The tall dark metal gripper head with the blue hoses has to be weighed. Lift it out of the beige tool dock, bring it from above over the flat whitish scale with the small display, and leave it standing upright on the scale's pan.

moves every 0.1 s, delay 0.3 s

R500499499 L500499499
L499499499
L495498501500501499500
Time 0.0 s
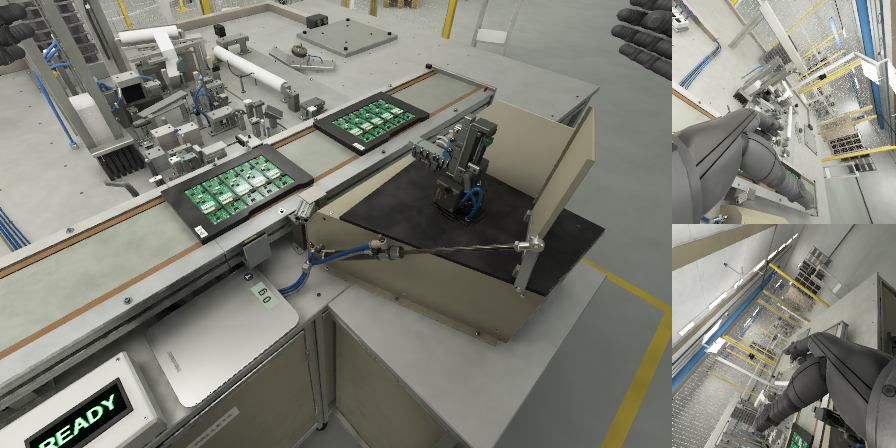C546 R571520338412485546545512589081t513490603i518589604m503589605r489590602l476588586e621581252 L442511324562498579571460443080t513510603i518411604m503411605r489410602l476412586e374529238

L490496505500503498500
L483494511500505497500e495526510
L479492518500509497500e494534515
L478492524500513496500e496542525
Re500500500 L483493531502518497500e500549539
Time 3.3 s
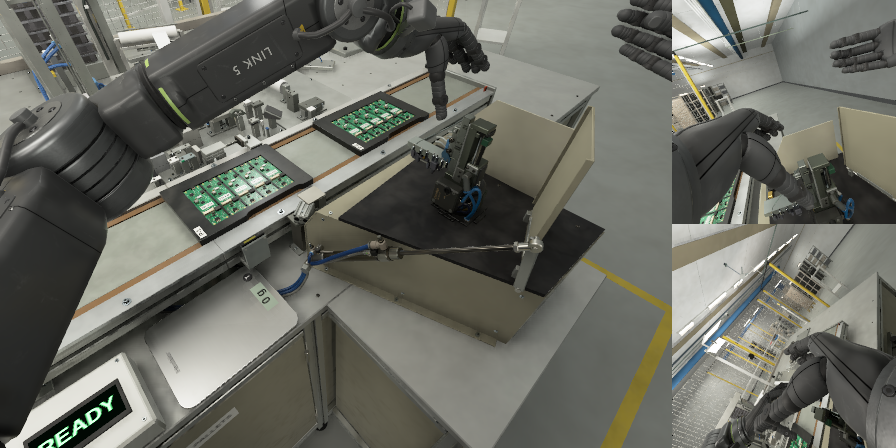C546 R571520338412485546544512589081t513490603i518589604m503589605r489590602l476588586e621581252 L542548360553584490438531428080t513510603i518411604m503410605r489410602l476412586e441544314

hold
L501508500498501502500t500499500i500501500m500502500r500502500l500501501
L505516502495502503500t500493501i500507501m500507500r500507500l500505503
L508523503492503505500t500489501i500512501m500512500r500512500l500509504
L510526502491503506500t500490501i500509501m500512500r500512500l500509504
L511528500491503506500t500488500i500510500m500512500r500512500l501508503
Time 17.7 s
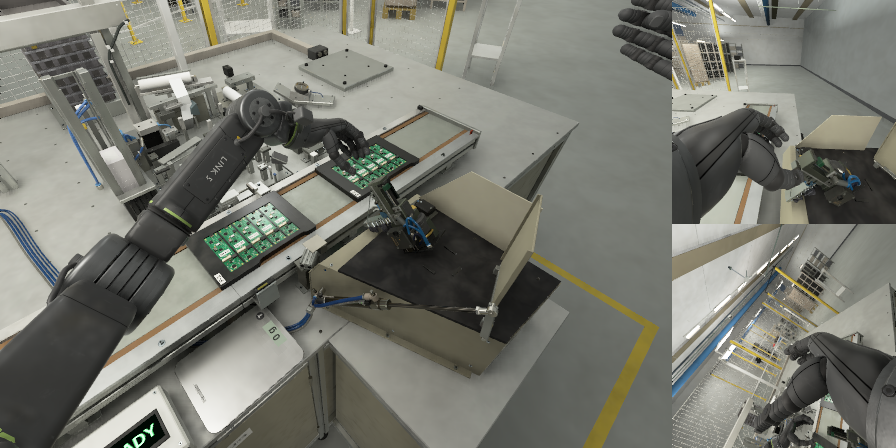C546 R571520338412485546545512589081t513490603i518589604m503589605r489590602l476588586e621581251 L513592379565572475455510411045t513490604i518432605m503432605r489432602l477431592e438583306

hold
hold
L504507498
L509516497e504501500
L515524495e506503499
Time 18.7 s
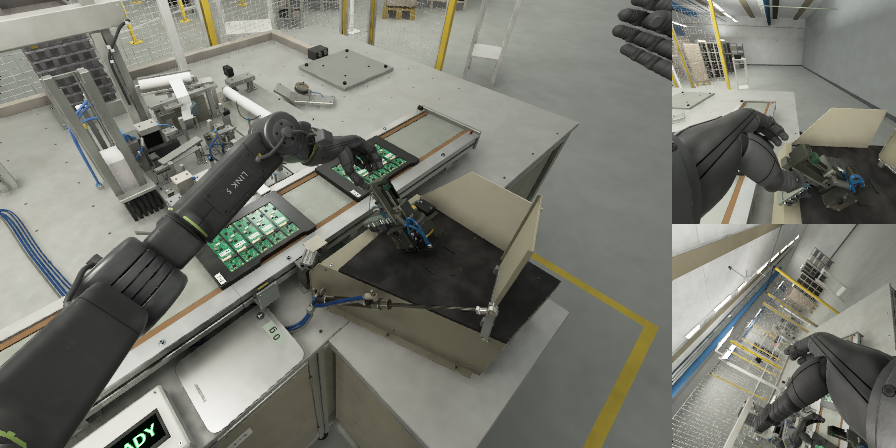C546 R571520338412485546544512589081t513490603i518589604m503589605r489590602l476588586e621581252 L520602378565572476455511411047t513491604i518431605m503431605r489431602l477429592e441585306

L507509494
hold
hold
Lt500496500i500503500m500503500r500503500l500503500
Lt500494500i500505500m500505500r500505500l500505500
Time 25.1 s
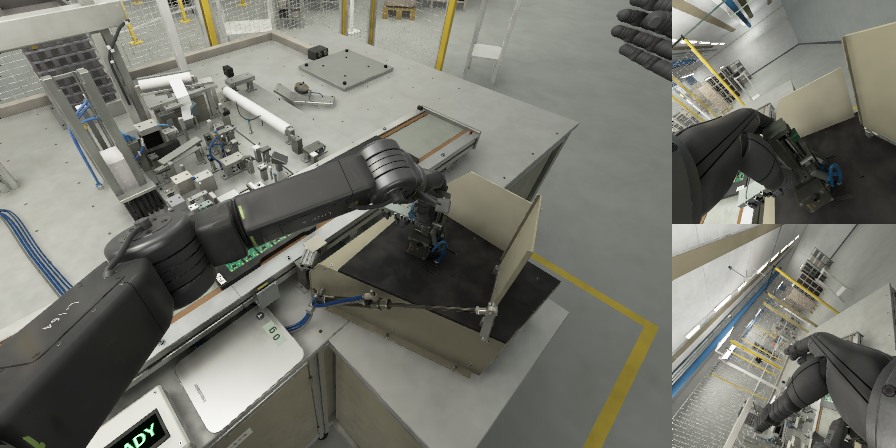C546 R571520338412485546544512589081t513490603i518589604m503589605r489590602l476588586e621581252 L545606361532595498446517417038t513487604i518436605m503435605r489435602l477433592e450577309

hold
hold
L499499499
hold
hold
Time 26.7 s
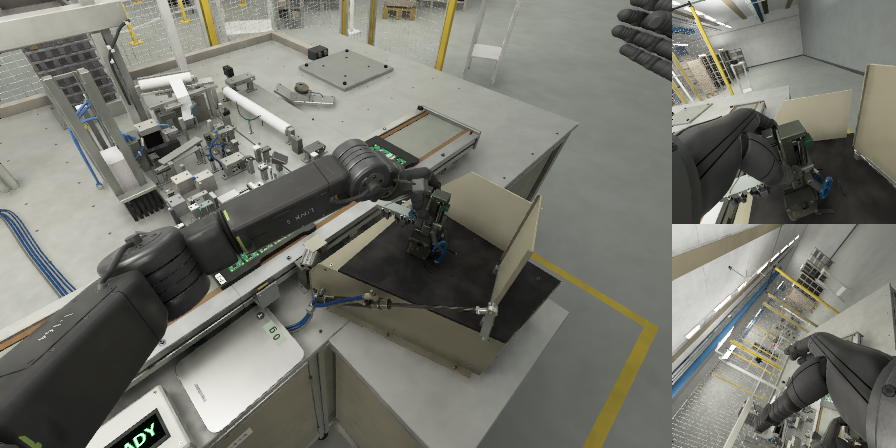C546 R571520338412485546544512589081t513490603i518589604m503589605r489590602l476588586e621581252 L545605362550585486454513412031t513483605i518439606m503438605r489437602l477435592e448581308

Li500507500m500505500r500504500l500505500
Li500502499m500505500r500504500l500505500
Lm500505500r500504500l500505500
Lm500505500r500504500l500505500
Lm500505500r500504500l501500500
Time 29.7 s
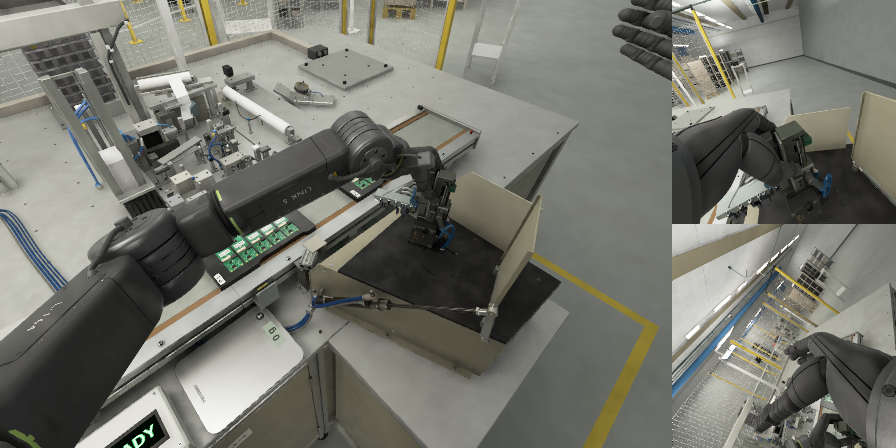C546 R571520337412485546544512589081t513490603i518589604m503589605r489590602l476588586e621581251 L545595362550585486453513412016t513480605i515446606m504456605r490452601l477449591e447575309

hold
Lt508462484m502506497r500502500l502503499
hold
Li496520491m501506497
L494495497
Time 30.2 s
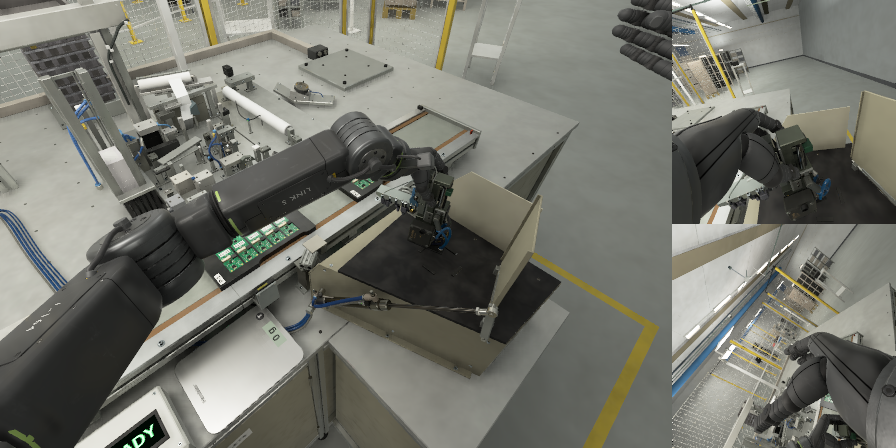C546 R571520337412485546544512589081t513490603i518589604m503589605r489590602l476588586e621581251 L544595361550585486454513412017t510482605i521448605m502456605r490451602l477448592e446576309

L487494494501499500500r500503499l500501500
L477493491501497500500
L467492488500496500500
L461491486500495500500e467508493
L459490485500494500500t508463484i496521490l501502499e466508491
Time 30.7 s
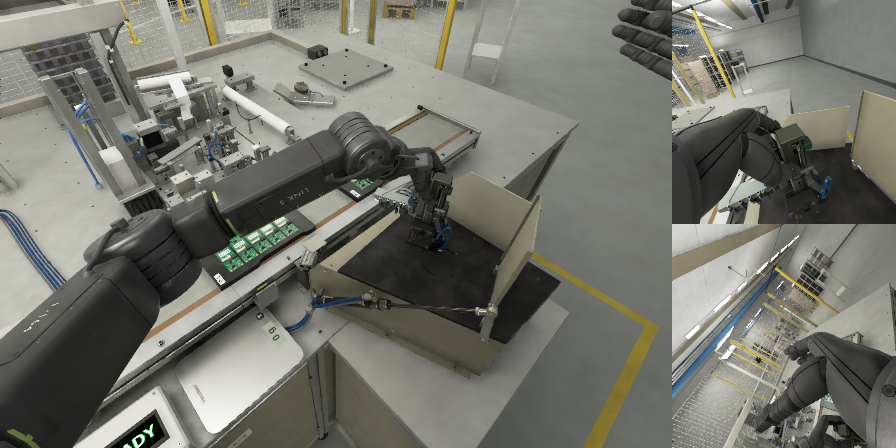C546 R571521337412485546544512589081t513490603i518589604m503589605r489590602l476588586e620581251 L542595360550586487454514412017t511481605i521447606m503456605r490452602l478448592e443576309

L463491486500495500500e469506491
L469492488e474501493
L478493491500498500500i498523490l499500500e482500495
Le490498498
hold
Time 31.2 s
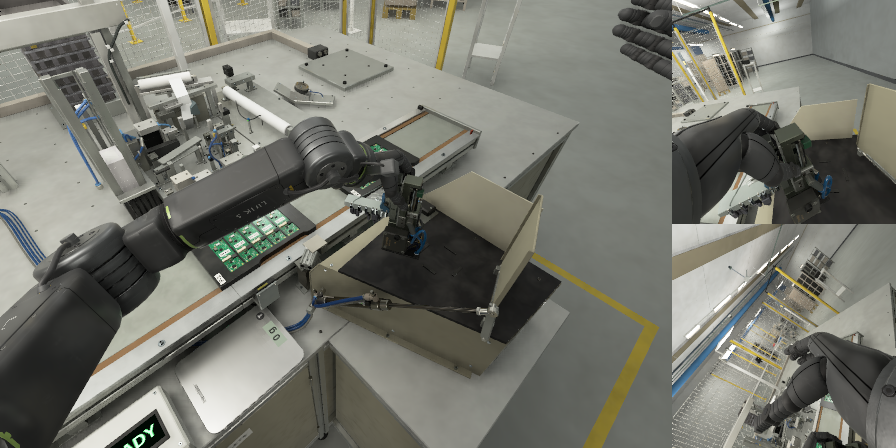C546 R571520337412485546544512589081t513490603i518589604m503589605r489590602l476588586e621581251 L528592356551586491461514409016t514480605i518445606m503456605r490453602l478449591e429579306

Li493523489l501501500
hold
hold
L489496495
L480496491
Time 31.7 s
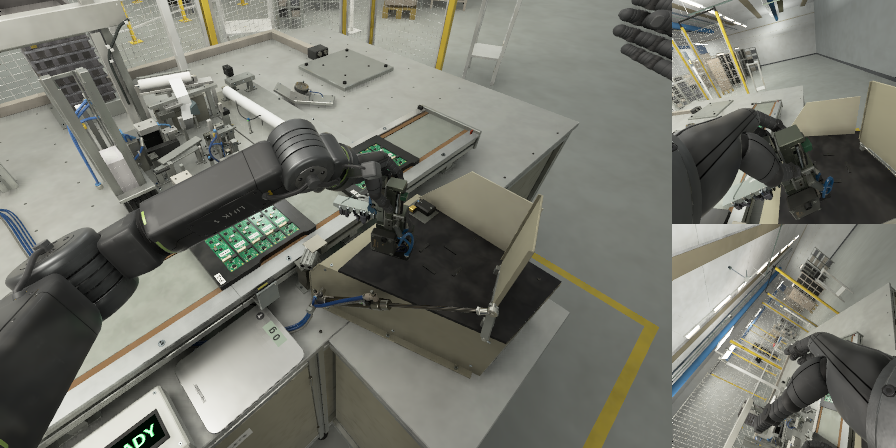C546 R571520338412485546544512589081t513490603i518589604m503589605r489590602l476588586e621581251 L524592355551586492462514408017t512481605i524448605m503456605r490451602l477448592e426579305

L469497487500499500500
L460498483499497500500t502465484i502524490l499500500
L452499479499496500500t502466485i502523490m501505498r500503499
L448499477500494500500
L447502475500494500500
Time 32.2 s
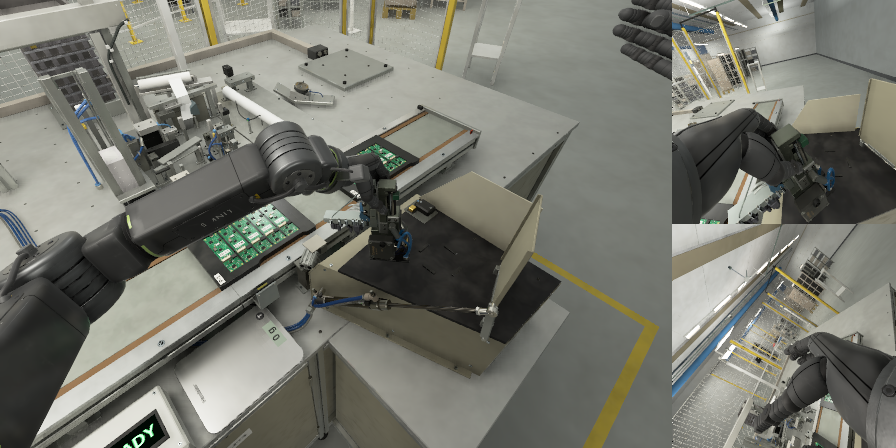C546 R571520337412485546544512589081t513490603i518589604m503589605r489590602l476588586e621581251 L518592352551586492463514408015t516479605i515445605m503456605r490454601l478450591e418579301

L447503473500493500500t502465484i496524489m501506496r501505498l500501500
L447506472500493500500
L448508471500493500500
L450510470499494500500
L451512469499494500500m500505498l501502500
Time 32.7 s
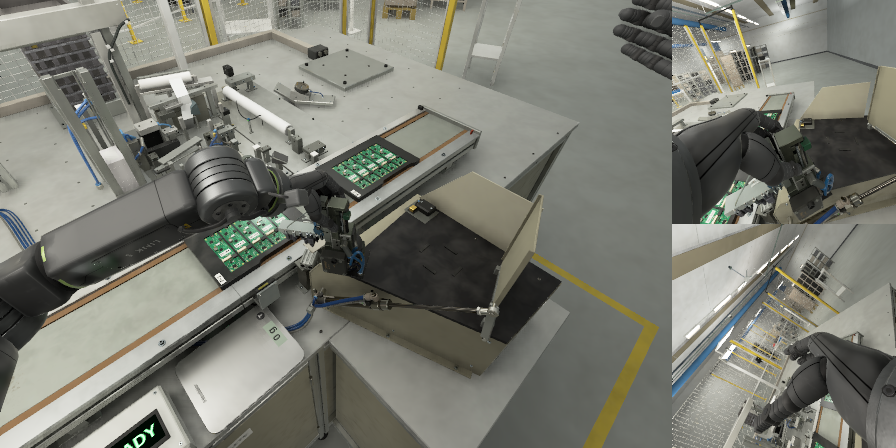C546 R571520337412485546544512589081t513490603i518589604m503589605r489590602l476588586e621581251 L497594343552586497472514405016t514480605i520446606m504456605r490452602l477449592e399579288

L453514468499493500500
L455517466500493500500
L456519465500493500500
L458521465500493500500
L461526467499493500500
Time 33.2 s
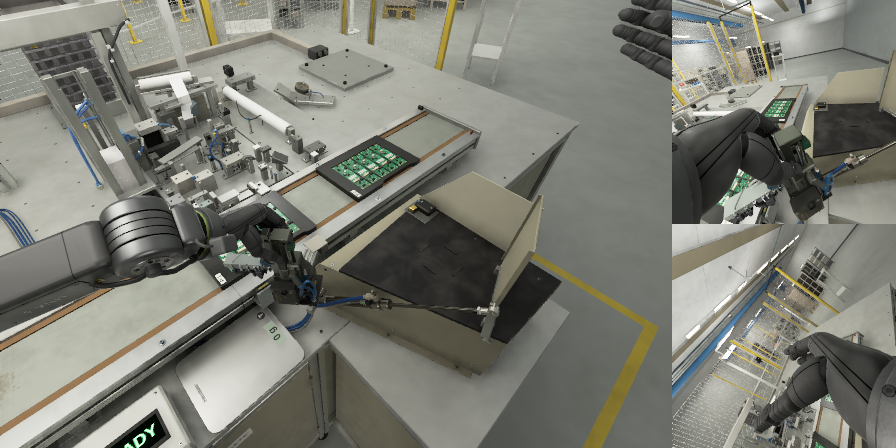C546 R571520338412485546544512589081t513490603i518589604m503589605r489590602l476588586e621581251 L478599332552585502480514403016t514480605i518446606m503456605r490453602l477450592e385575272

L465528470499494501500
L474525477499496501500t502465484l502502499
L484519484
L491515490500499501500
L495512493m501504498l501500500e500505494
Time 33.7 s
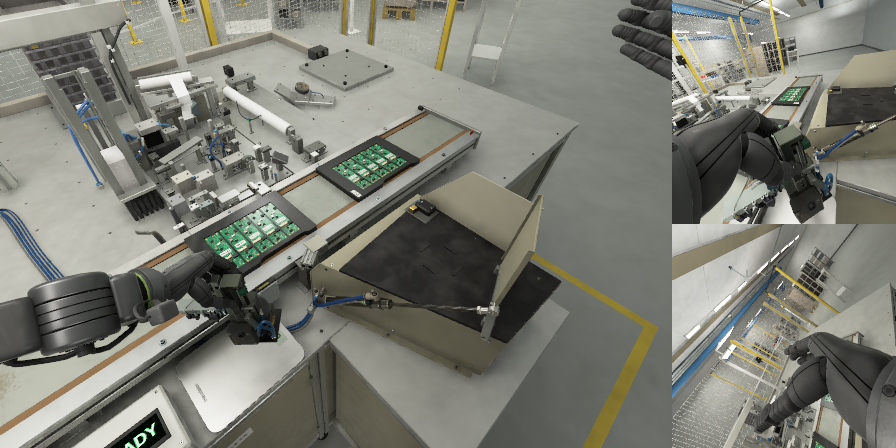C546 R571520338412485546544512589081t513490603i518589604m503589605r489590602l476588586e622581252 L461610320552585508491514401016t514480605i518446606m503456605r490453602l477450592e374562252

L496512493500499501500e501514490
L494511493e501517485
L493514493500498501500e502523481
L492523494500498502500e506531481
L494533495500499503500t501465485m500504499r500505498l499501499e511541481
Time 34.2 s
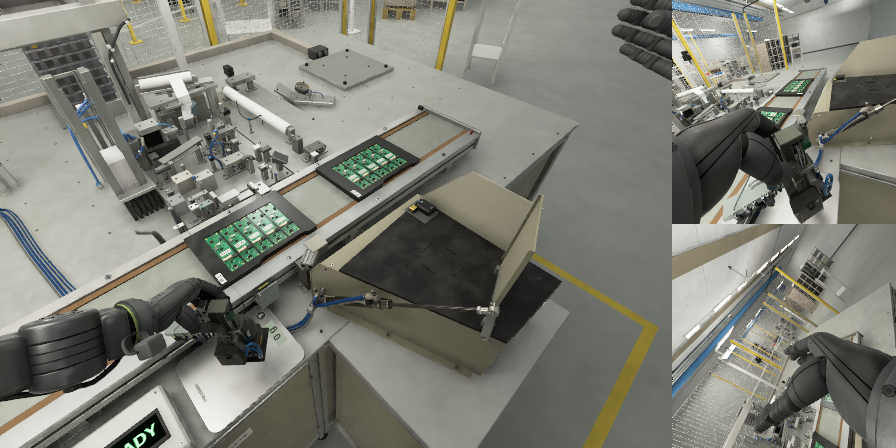C546 R571520338412485546544512589081t513490603i518589604m503589605r489590602l476588586e622581252 L456618315551586508493513401016t514480605i518446606m503456605r490453602l478450592e373561248

L497534497500500503500e512540484
L499529498500500503500e512534487
L500521498e510523493
L500515498e507515495
L500510498500500501500t501465485r501506497l501501500
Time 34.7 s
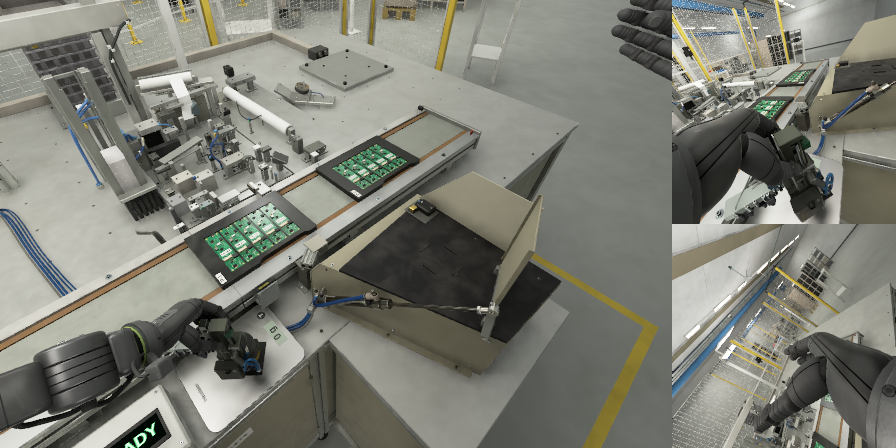C546 R571520338412485546544512589081t513490603i518589604m503589605r489590602l476588586e622581252 L454632314547588508494513401016t513480605i518446606m503456605r490453602l477449591e377578239

L500508498
hold
hold
hold
hold
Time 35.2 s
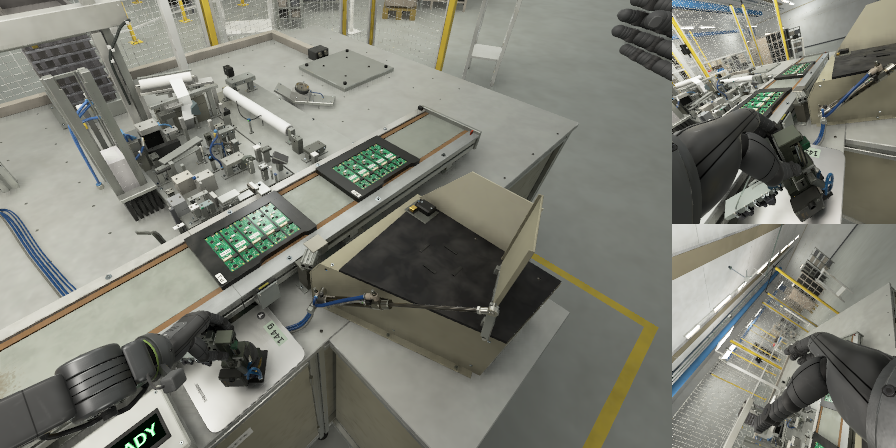C546 R571520338412485546544512589081t513490603i518589604m503589605r489590602l476588586e621581252 L454639314546588508494513401016t513480605i518446606m503456605r490453602l478449591e379583237

L498502498t500474491i499517493m500502499r500503498
L498501496t500492499i500505499m500501500r500501500
Lt500501500i500499500m500499500r500499500l500499500
Lt500501500i500499500m500499500r500499500l500498500e501502495
Lt500502500i500499500m500498500r500498500l500497500
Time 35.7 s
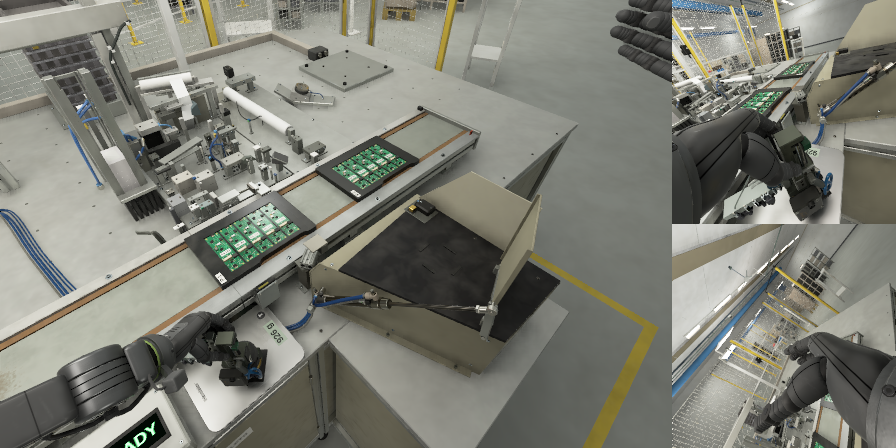C546 R571521338412485546544512589081t513490603i518589604m503589605r489590602l476588586e621581252 L454639314546588509494513401016t513480605i518446605m503456605r490454601l478450591e379584237

Lt500502500i500499500m500498500r500498500l500497500
Lt499504500i499495500m500492500r500495499l500494500
Lt499507500i499489499m500482500r500484500l500490501
Lt499508499i499484498m501479498r500483500l500488501
Lt500504499i500490499m501486499r500485500l499490500
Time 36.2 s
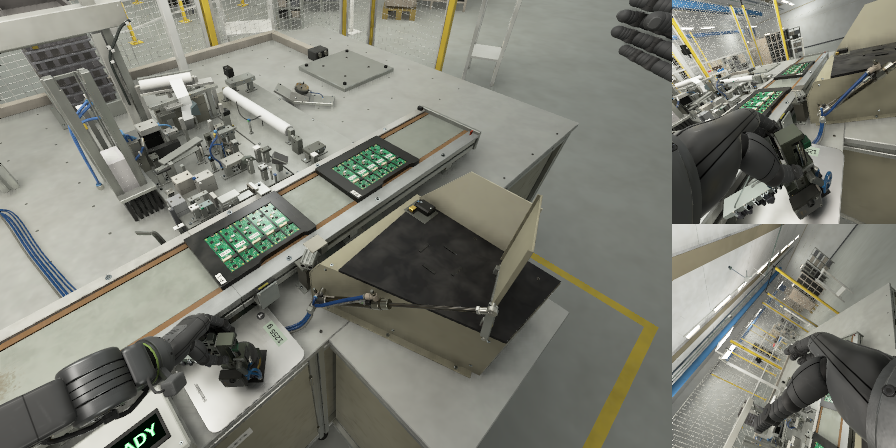C546 R571521338412485546544512589081t513490603i518589604m503589605r489590602l476588586e621581252 L454639313546588509494513401023t514483605i519442606m503453606r490450602l478446591e379584236

Li500498500m500493500l499492500
Lt500499500i500504500r500498500
hold
L500498498i500502500
L497493498
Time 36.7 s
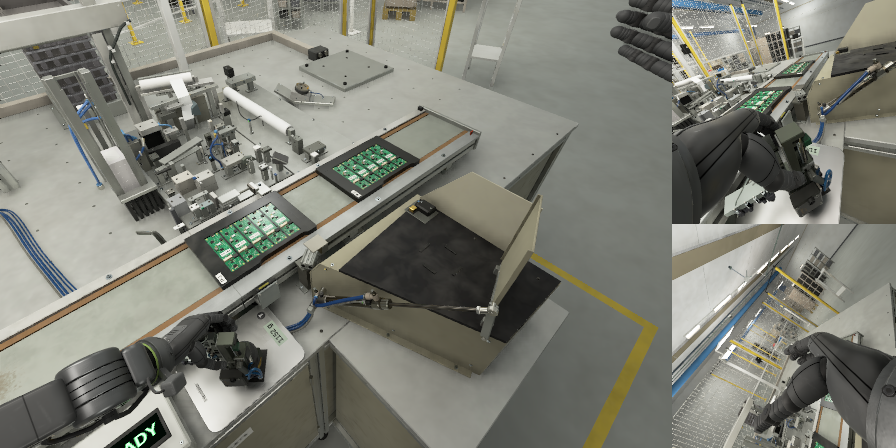C546 R571521338412485546544512589081t513490603i518589604m503589605r489590602l476588586e621581252 L453640313546588508494512401046t513490604i518429605m503432605r490431602l477431592e380584236

L492485497t500502500i500498500m500498499r500497500l500498500e494488495
L486474496t500505500i500495500m500496499r500495500l500495500e491479492
L482465495t500503500i500498500m500498500r500498500l500498500e488470488
L478457495t500507500i500493500m500494500r500494500l500495499e489466484
L477453494t500502500i500498500m500498500r500498500l500499500e493471477
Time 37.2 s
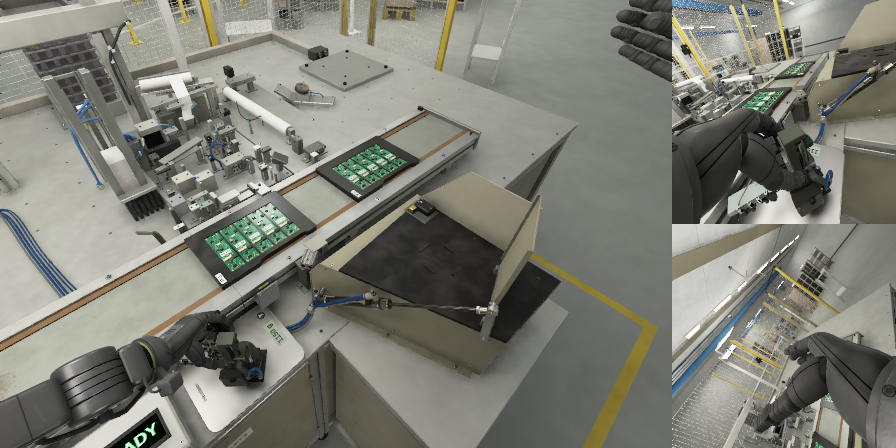C546 R571520338412485546544512589081t513490603i518589604m503589605r489590602l476588586e621581252 L452637313546588508494512401046t513490604i518431605m503431605r490431602l477429592e378580234

L477453494t500507500i500493500m500493500r500493500l500494498e499482471
L479456494t500502500i500499500m500498500r500498500l500499500e503494469
L482464495t500507500i500493500m500493500r500493500l500494498e506503473
L486474496t500509500i500491500m500491500r500491500l499493497e507509480
L492485497r500492500
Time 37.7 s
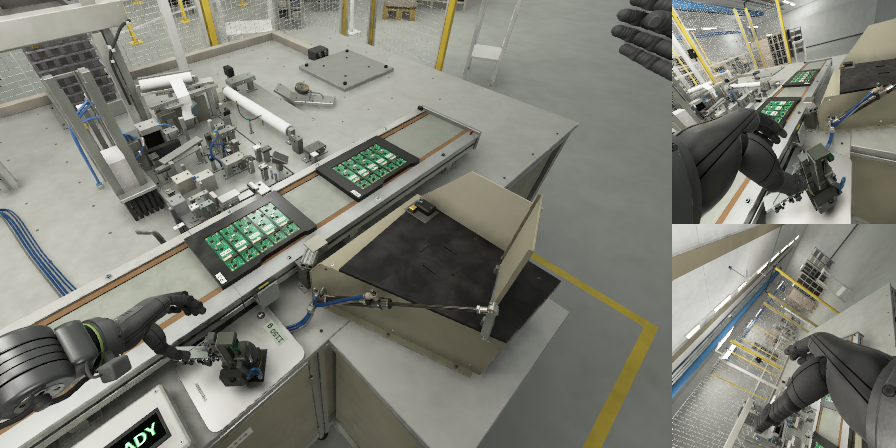C546 R571520338412485546544512589081t513490603i518589604m503589605r489590602l476588586e621581252 L443618311546588508494512401060t513497604i518424605m503424605r490424602l477423591e375570224

L496493498r500495500
Ll500498499
hold
hold
hold
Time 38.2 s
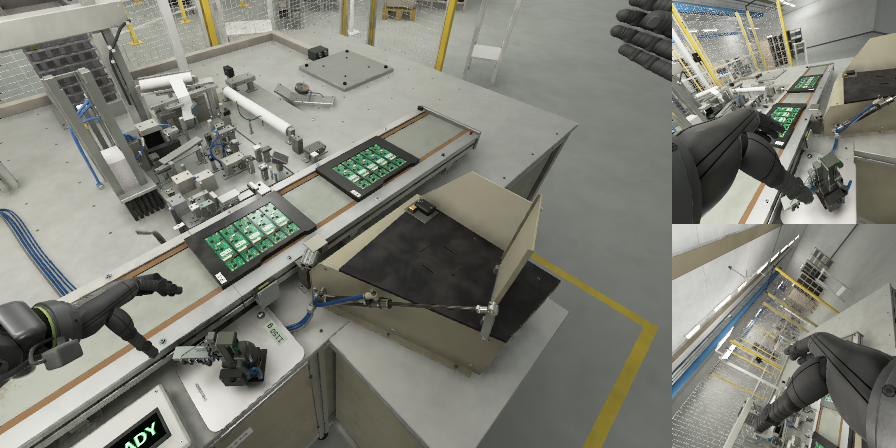C546 R571520338412485546544512589081t513490603i518589604m503589605r489590602l476588586e621581252 L438610310546589508494512401079t512507604i518414605m503415605r490415602l476416588e377572219

hold
L501499500
L501500501
hold
L501500499
hold
R500499498
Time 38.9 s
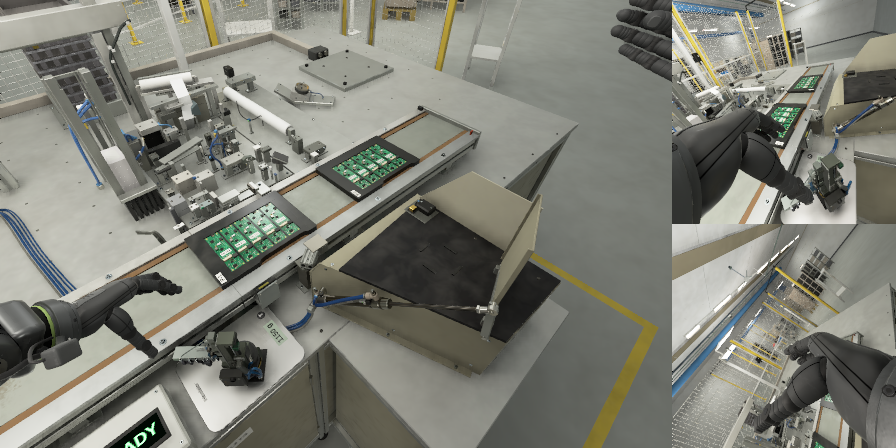C546 R571520338412485546544512589081t513490603i518589604m503589605r489590602l476588586e621581252 L438610310546589508494512401079t513507604i518414605m503415605r490414602l476415587e377572220

hold
hold
hold
hold
hold
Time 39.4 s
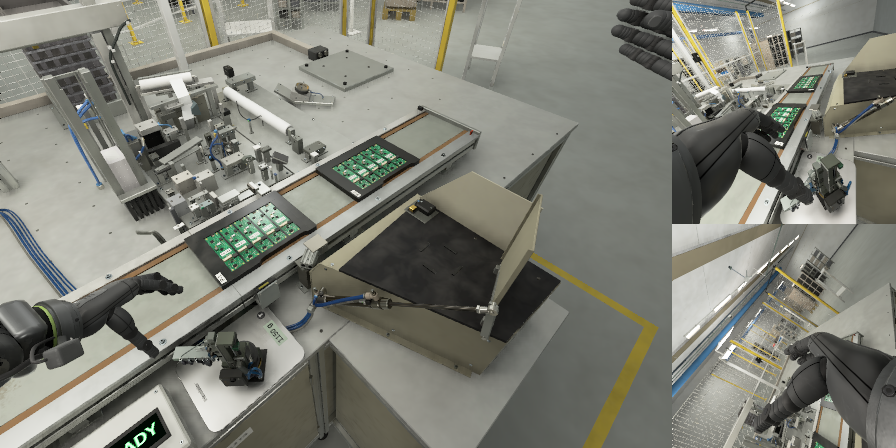C546 R571520338412485546544512589081t513490603i518589604m503589605r489590602l476588586e621581252 L439610310546589508494512401079t513507604i518414605m503415605r490414602l476415587e377572220

hold
hold
hold
hold
hold
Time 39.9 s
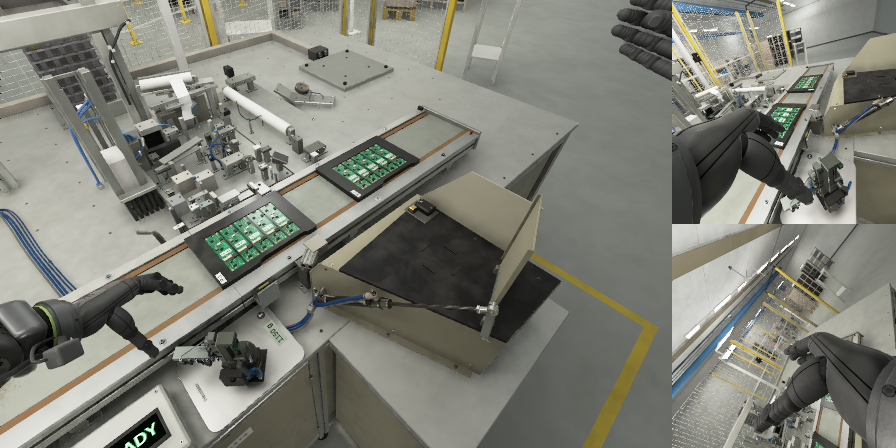C546 R571520338412485546544512589081t513490603i518589604m503589605r489590602l476588586e621581252 L439610310546589508494512401079t513507604i518414605m503415605r490414602l476415587e377572220

done
